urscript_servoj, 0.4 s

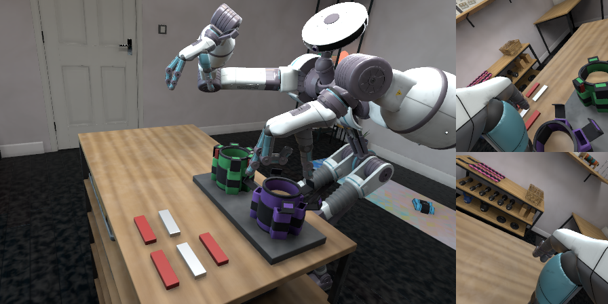R joints 118 21 -52 108 52 -115 64, 732 19 259, 0 0 -100, 100 0 0, 119, tips 21 -13 152, 30 130 154, 6 130 155. L joints 14 89 40 107 94 -70 3, 649 541 181, 1 -3 -100, -96 27 -1, 78, tips 21 10 153, 21 -122 155, 9 -54 93. Torso joints 279. Camera 980 1054 463, -34 -86 -39, -94 33 10
servoj([2.0612, 0.3684, -0.9120, 1.8896, 0.9110, -2.0108, 1.1183]) # right
rq_move(0) # right
set_thumb([0.021, -0.013, 0.152]) # right
set_index([0.030, 0.130, 0.154]) # right
set_middle([0.006, 0.130, 0.155]) # right
servoj([0.2519, 1.5481, 0.6902, 1.8759, 1.6420, -1.2142, 0.0442]) # left
rq_move(88) # left
set_thumb([0.021, 0.010, 0.153]) # left
set_index([0.021, -0.122, 0.155]) # left
set_middle([0.009, -0.054, 0.093]) # left
set_torso([0.279])

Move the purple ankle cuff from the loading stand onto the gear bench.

servoj([2.0611, 0.3681, -0.9129, 1.8894, 0.9101, -2.0106, 1.1182]) # right
servoj([0.2009, 1.4825, 0.7641, 1.9505, 1.6075, -1.2601, 0.0225]) # left
set_thumb([0.021, 0.011, 0.153]) # left
set_index([0.021, -0.126, 0.154]) # left
